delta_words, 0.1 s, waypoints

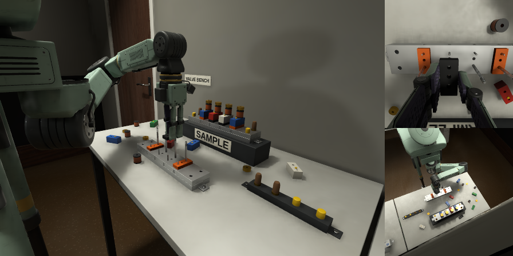R -60 198 559, 0 100 0, -65 0 76, 25. Base. Camera 1175, 0 32 95, 100 -1 0

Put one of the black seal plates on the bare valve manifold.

R right 1 down 5 tipaway 0 close 12 B499500500
